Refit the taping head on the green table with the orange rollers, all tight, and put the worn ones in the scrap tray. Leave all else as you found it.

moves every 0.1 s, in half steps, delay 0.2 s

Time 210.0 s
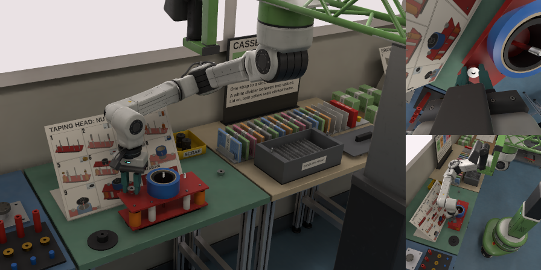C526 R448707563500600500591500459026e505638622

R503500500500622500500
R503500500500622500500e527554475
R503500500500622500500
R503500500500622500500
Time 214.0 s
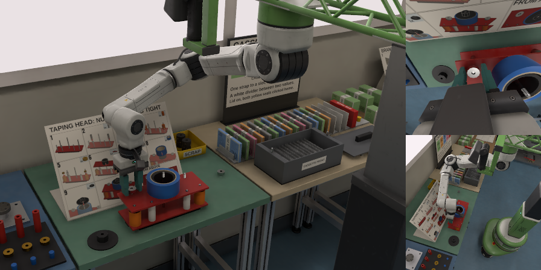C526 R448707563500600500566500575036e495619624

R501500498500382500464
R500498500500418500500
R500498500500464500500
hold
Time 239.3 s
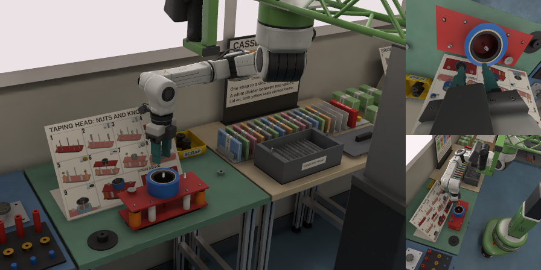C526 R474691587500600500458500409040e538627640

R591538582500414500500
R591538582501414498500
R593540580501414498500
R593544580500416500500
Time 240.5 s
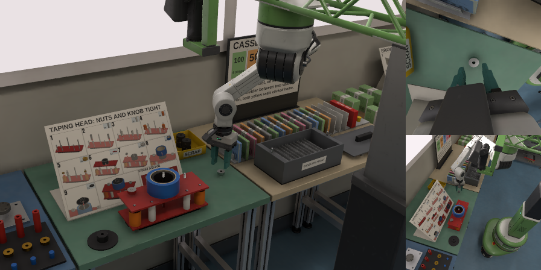C526 R521722628500600500587500451040e582609639

R500506500e503514495
hold
hold
hold
R498508499
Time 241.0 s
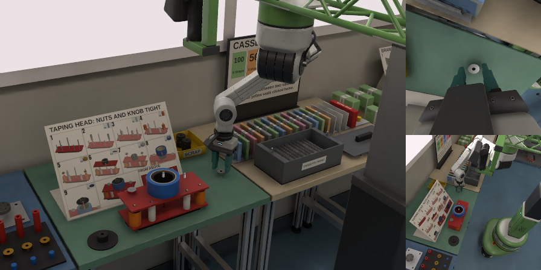C526 R521725628500600500587500451040e583613638

R498516499
R500518500
R502514501501500498460
R500510500
R498508499
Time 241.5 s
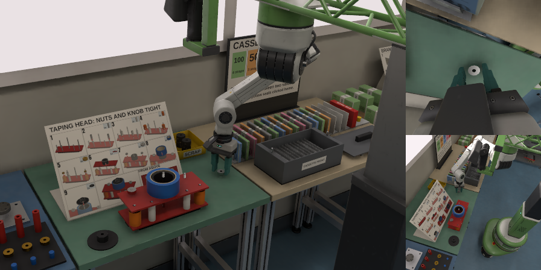C526 R521728628500600500587500451040e582615638

hold
hold
hold
hold
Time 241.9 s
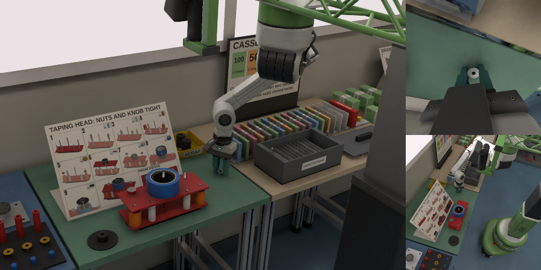C526 R521729628500600500587500451026e582616638

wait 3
R501486498
R500470497500498500500
R494458491500488500500
R486452482500470500500
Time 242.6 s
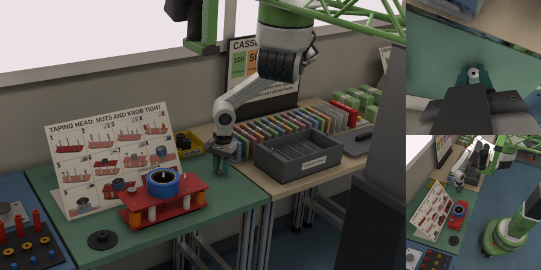C526 R521727628500600500587500451026e582614638

R469452464500442500500
R457454447500418500500e433458526
R448458436498404499500e414460527
R444460433498398499500e402462524
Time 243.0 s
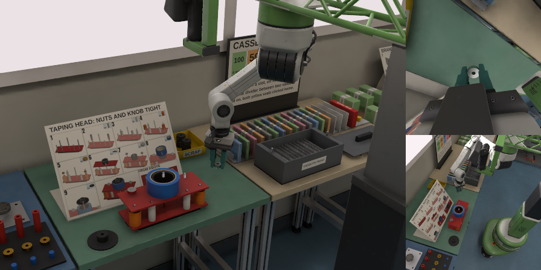C526 R515717621500600501599500488026e574605642

R444460431500396500500
R445460432500396500500
R445462432500398500500
R445462432498398499500
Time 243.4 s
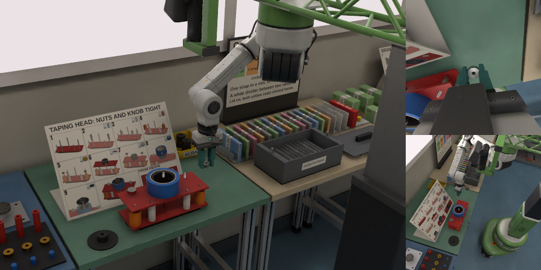C526 R503709607500600501581500559026e552597646

R447462433498400499500
R451466438500406500500
R459480451500426500500
R471494465500448500500
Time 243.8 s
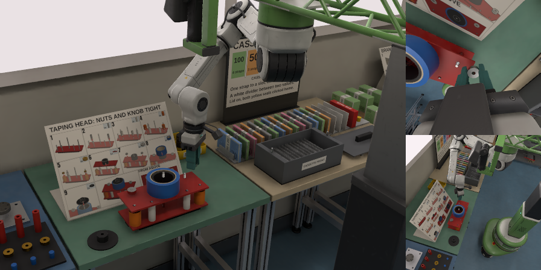C526 R492701593500600500522500598026e528588643

R486508482499472502500
R496516492499488502500
R500516500
R500510500
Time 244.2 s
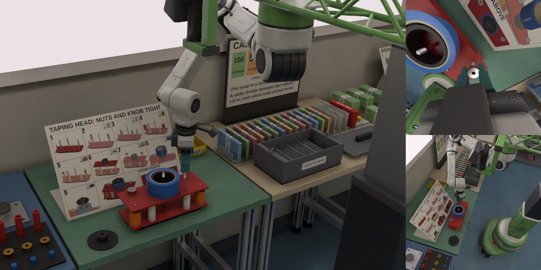C526 R488702588500600500497500600026e520588641

hold
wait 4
R500500500
R502504501
R502506501
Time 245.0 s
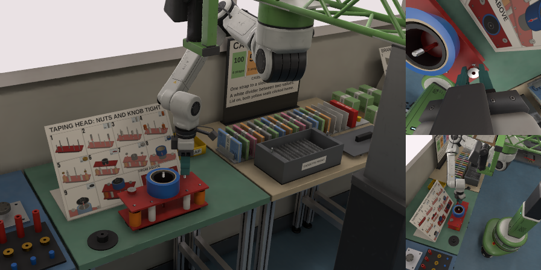C526 R488703588500600500497500600026e519589641

R500508500
R500510500e504518505
R500510500e509526504
R500510500e515526506
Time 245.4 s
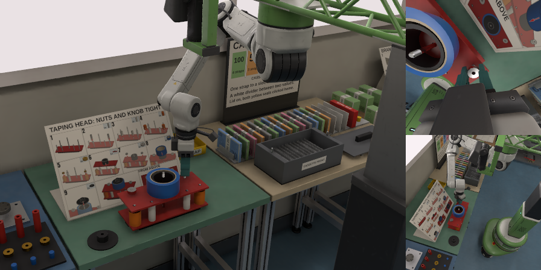C526 R488705588500600500497500600026e520591641

R500510500
R500508500e514520505
Re512514504
hold
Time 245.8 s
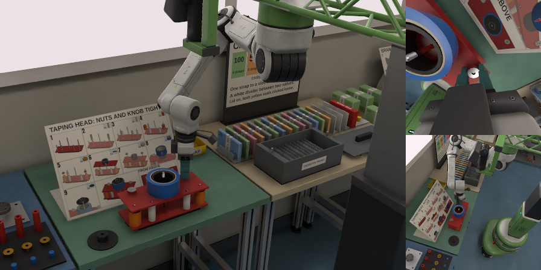C526 R488707588500600500497500600026e522596642

hold
R502502501500548500500
R502502501500598500500
R502502501500620500500
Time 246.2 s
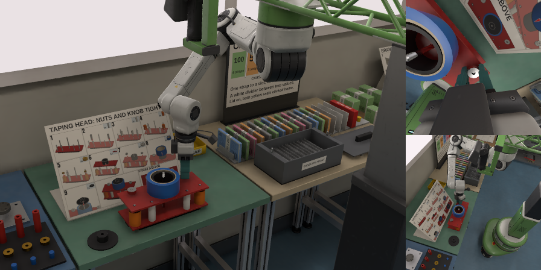C526 R488707588500600500508500600026e525598643

R502502501500622500500
R502502501500622500500e558564502
R500502500500622500500
R500502500500622500500
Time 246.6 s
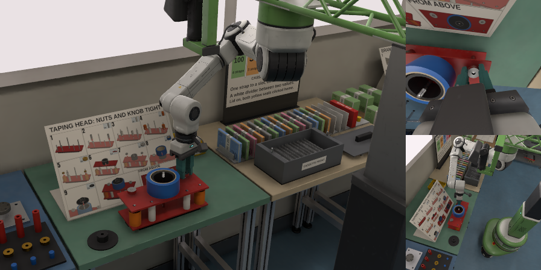C526 R488707588500600500581500559026e536610644

R500502500500624500500e553568488
R500502500500624500500
R500502500500622500500
R500502500500622500500e549572473
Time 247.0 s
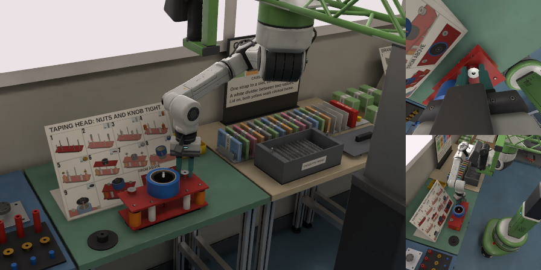C526 R488707588500600500597500475026e546623642

R500502500500622500500
R500502500500622500500e547576462
R500502500499622502500
R500502500500622500500
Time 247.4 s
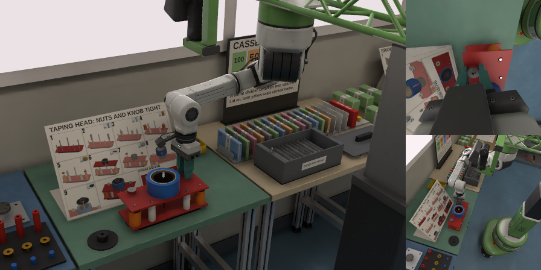C526 R488707588500600500543500410026e555638635

R500502500500622500500e537576445
R500502500500622500500
R500502500500622500500e531576432
R499502502500622500500
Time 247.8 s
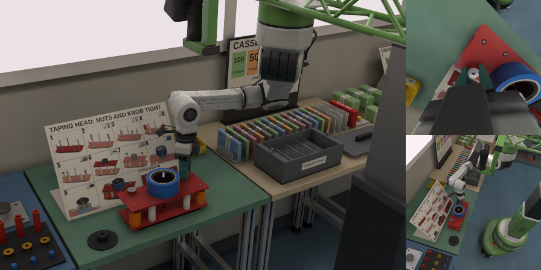C526 R488707588500600500459500409026e562653625

R500502503500622500500e521570422
R500502503502618501500
R500502503502616501500e510548438
R500502503500612500500e504522466
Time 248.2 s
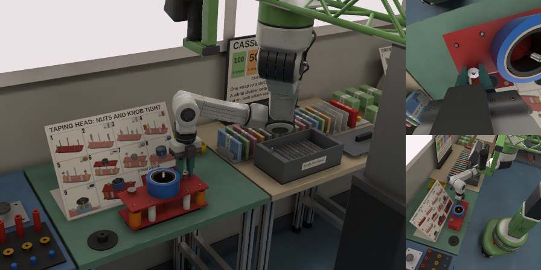C526 R488707588500600500404500471026e566667609

R500502503500610500510e503506490
R500502503500584500500e502502497
R500502503500542500500
hold
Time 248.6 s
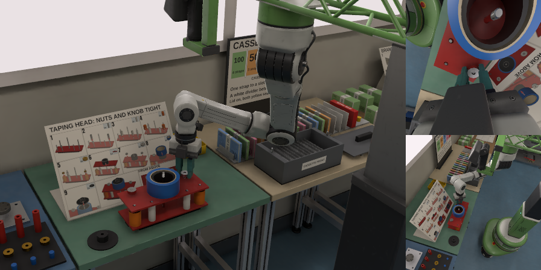C526 R488707588500600500410500543026e567670605

hold
hold
hold
R501498498500470500500
R501500498500422500500
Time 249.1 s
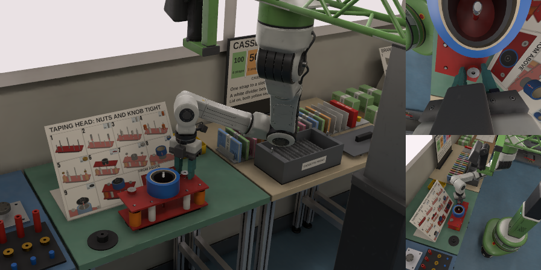C526 R488708589500600500412500547036e567671604

R500500500502390501500e490440576
R500500500500380500500
R498498499500380500500
R500498500500380500500e475430566
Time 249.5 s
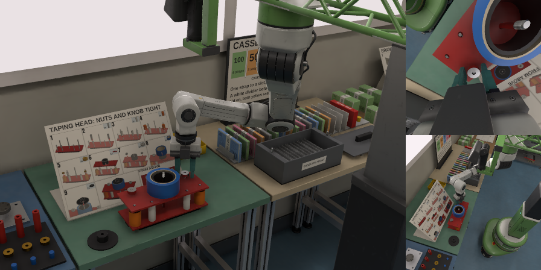C526 R488708588500600500402500481036e565660618

R500498500500380500500
R500500500498380499500
R500500500498380499500e466428547
R500498500500380500500
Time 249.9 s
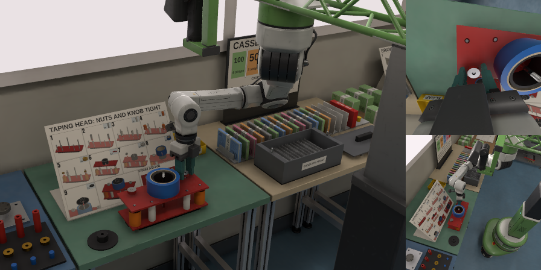C526 R488708588500600501452501413036e558644632

R501498498499380502500
R501500498498380499500e460432533
R500500500498380499500
R500498500500380500500
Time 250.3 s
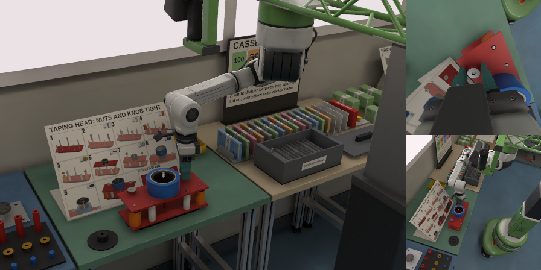C526 R488708588500600501536500407036e550629640

R500498500500380500500e453434518
R500498500498380499500
R500500500498380499500
R500498500500380500500
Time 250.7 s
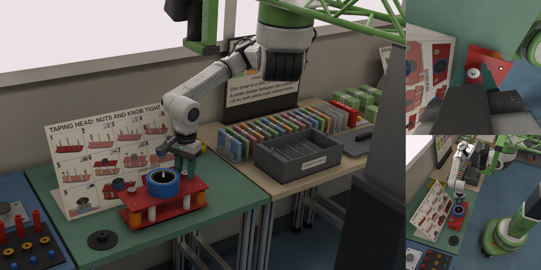C526 R488708588500600500594500467036e540615643

R500498500500378500500e451444500
R500498500498378499500
R501500498498380499500
R500500500500380500500
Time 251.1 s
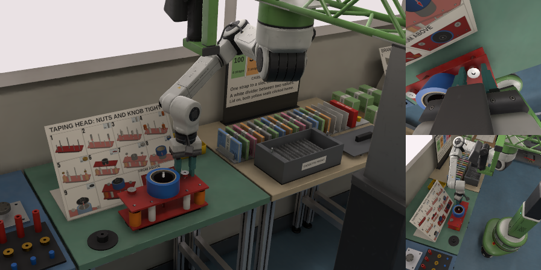C526 R488708588500600500586500551036e529603644

R501500498500380500500
R500498500500380500464
R500498500500410500500
R500498500500456500500
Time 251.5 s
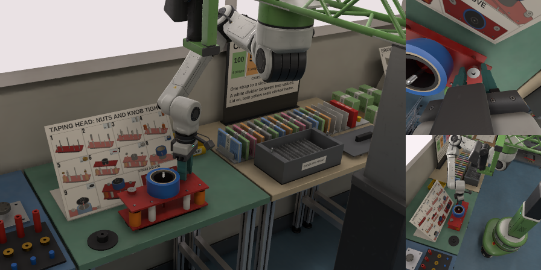C526 R488708588500600500516500599036e517592640

hold
hold
hold
hold
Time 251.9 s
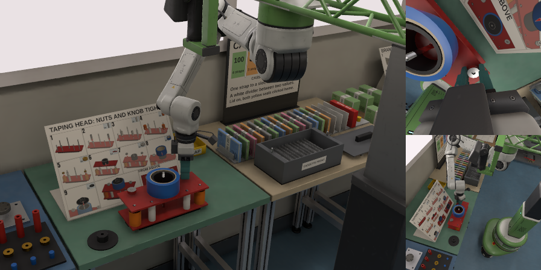C526 R488707588500600500497500600026e514589639

R500500500500530500500e542538517
R500500500500578500500
R500500500500610500500e570566523
R500500500500620500500
R500500500500622500500
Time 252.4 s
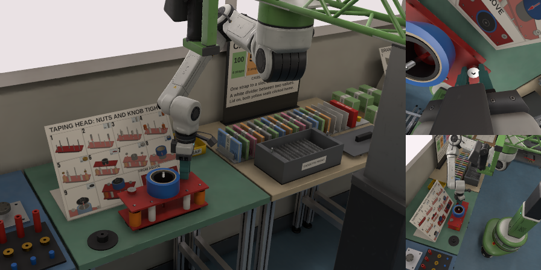C526 R488707588500600501532500595026e524598643

R500500500500622500500
R500500500500620500500e556562501
R500500500500620500500
R500500500499622502500
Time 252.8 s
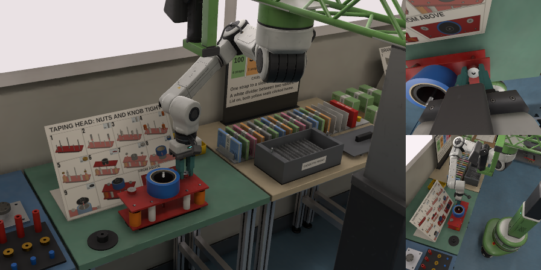C526 R488708588500600500593499537026e536611644

R500500500500622500500
R500500500500620500500e552568483
R500500500500620500500
R500500500500618500500
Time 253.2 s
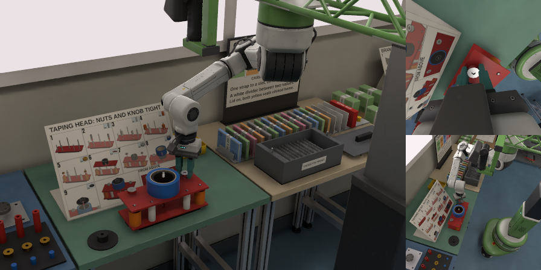C526 R488708588501600500588500452026e546624641

R500500500502614501500
R500500500502612501500
R500500500500616500500
R500500500500618500500
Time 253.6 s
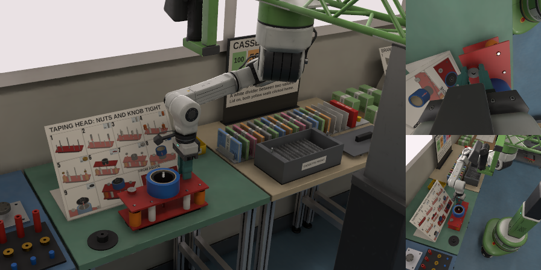C526 R488708588500600500523500403026e555637636

R500500500500620500500
R500500500500620500500
R500500500502620501500e530572438
R500500500502620501500
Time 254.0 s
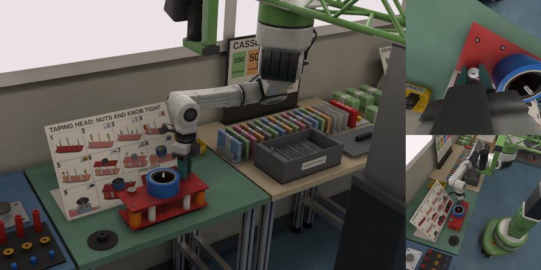C526 R488708588500600500441500419026e562651627

R500500500500622500500
R500500500500620500500e516568423
R500500500500614500500
R500500500500598500510e506542443
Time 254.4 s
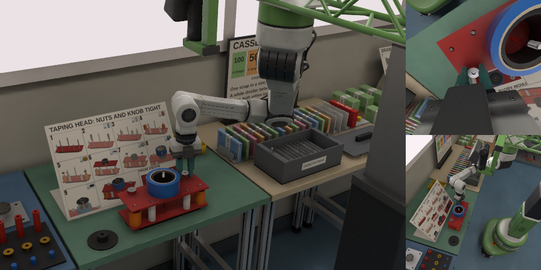C526 R488708588500600500400500493026e566665611

R500500500500556500500
R500500500500520500500
hold
hold
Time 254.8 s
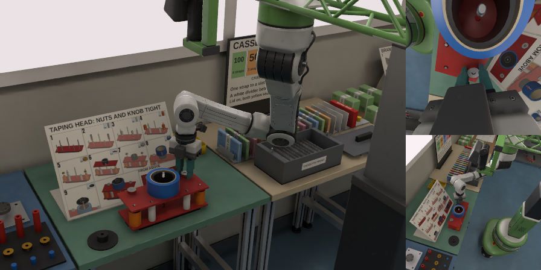C526 R488708588500600500412500547026e567671604

hold
hold
hold
R500498500500450500500
R500498500500402500500
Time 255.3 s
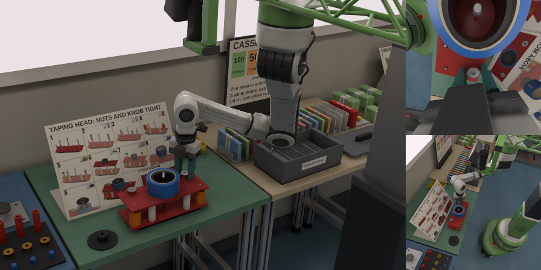C526 R488708588500600500412500548036e567671604

R500500500500380500500e488434582
R501500498500380500500
R500498500500380500500e480432569
R500498500498380499500
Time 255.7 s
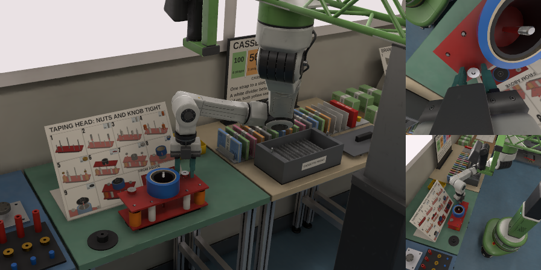C526 R488708588500600501404500473036e564658619

R500500500498380499500
R500500500499380502500e470428552
R500498500499380502500
R500498500500380500500e464430541
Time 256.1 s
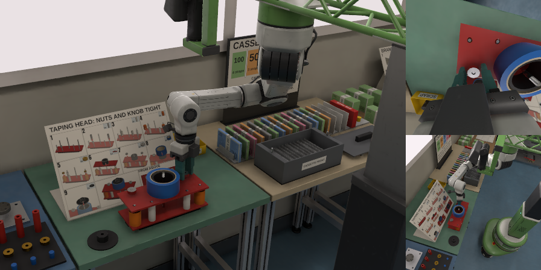C526 R488708588500600501459501409036e558643632

R500500500500380500500
R501500498498380499500
R500498500498380499500e457434526
R500498500500380500500
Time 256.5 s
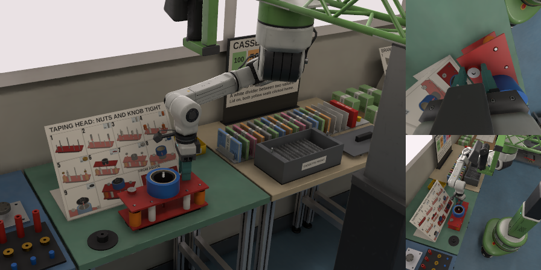C526 R488708588500600500543500410036e549628640

R500500500500380500500
R501500498500378500500
R500498500498378499500e454442506
R502498501498380499500
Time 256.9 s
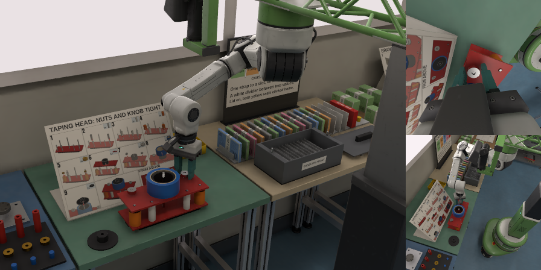C526 R488708588500600501597500476036e539614643

R502500501500380500500
R500500500500380500500
R500498497500380500500
R500498500500380500500
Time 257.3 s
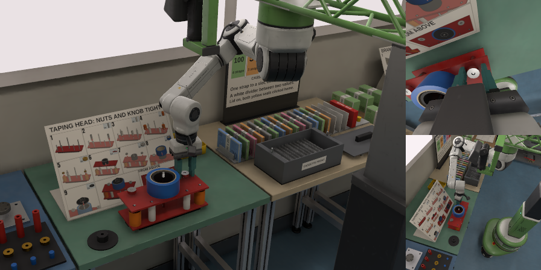C526 R488708588500600500581500559036e528602643

R500498500500380500500
R500500500500388500464
R500500500501428498500
R500498500501472498500
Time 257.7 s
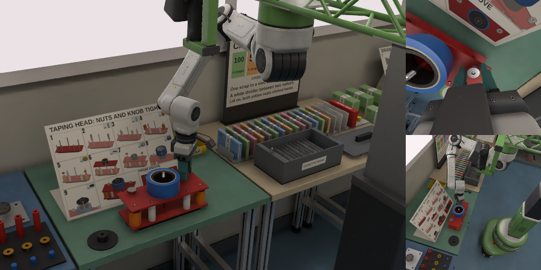C526 R488708588499600500509500600036e516591640

hold
hold
hold
R500500500500508500500e519516508
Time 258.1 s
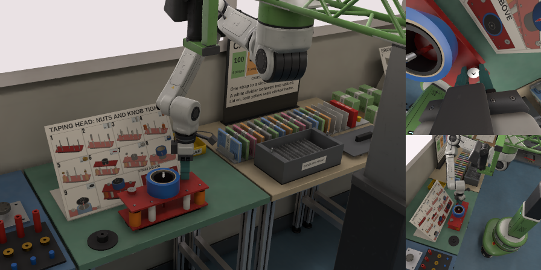C526 R488708588500600501497499600026e514589639

R500500500500548500500e557550523
R500500500499592502500
R500500500499616502500
R500500500500622500500
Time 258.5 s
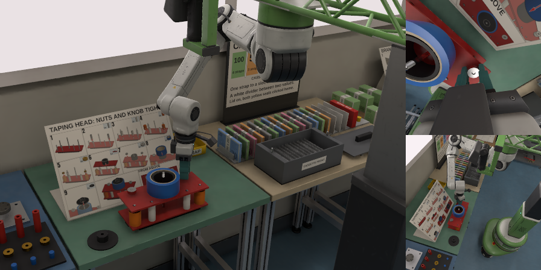C526 R488708588500600501529499596026e523597642

R500500500500622500500e559562507
R500500500499620502500
R500500500499620502500
R500500500500620500500
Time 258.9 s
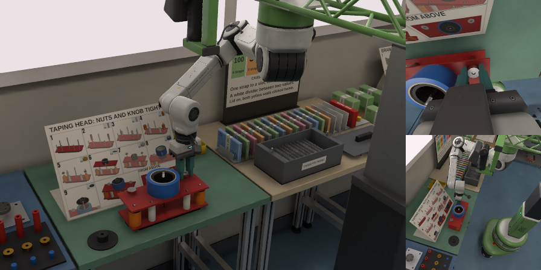C526 R488708588500600500592500539026e535609644

R500500500500622500500e554568489
R500500500499622502500
R500500500502620501500
R500500500502620501500e547568475
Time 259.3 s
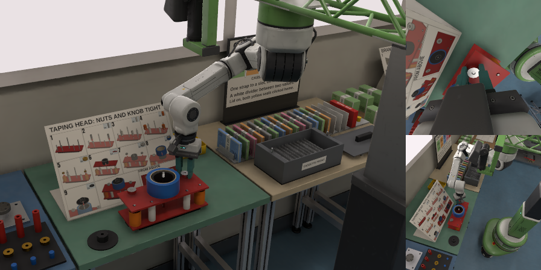C526 R488708588500600500589500454026e545623642

R500500500500616500500
R500500500500612500500e535554475
R500500500502614501500
R500500500502618501500
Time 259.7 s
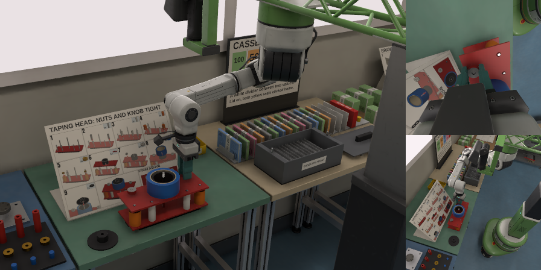C526 R488708588501600500525500403026e554636637

R500500500502620501500
R500500500502620501500e535572447
R500500500500620500500
R500500500500620500500e530574433
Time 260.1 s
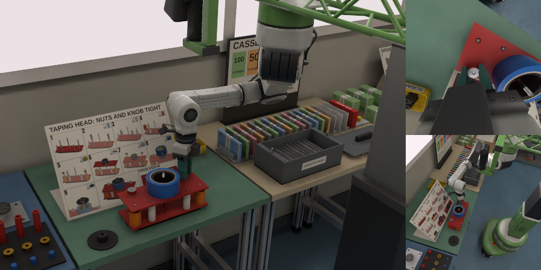C526 R488708588500600500443500418026e561649628

R500500500502620501500
R500500500502620501500
R499500502500618500500e515564420
R499500502500614500510e510552431
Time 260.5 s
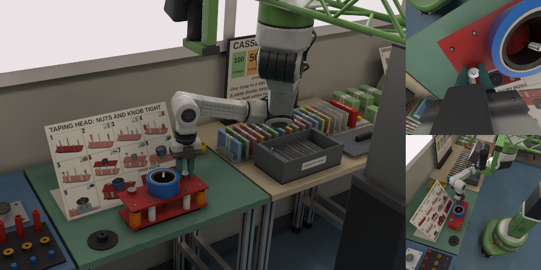C526 R488708588500600500400500490026e566664614

R500500500500582500500e504524466
R500500500500538500500
hold
R500500500
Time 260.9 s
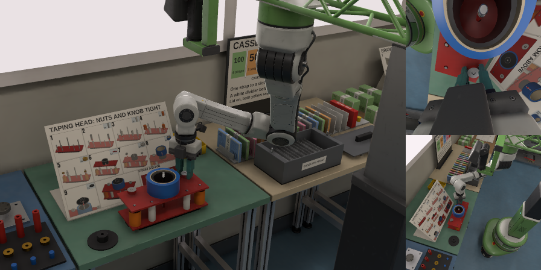C526 R488708588501600500412500547029e567670604

hold
hold
R500500500500470500500
R500500500500424500500
R500498500500390500500
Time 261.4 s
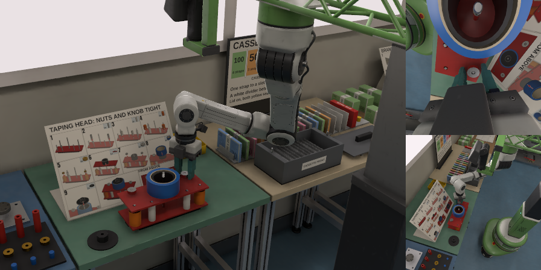C526 R488708588500600500411500545036e567669606

R501498498500380500500e483432579
R500498500499380502500
R500500500497380500500
R500500500500380500500e470430560
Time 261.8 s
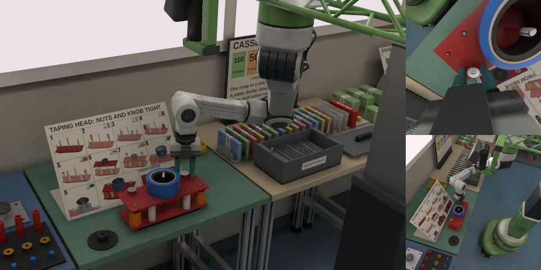C526 R488708588500600501404501470036e563655622

R501500498500380500500
R501498498500380500500
R500498500500380500500e463428542
R500500500498380499500
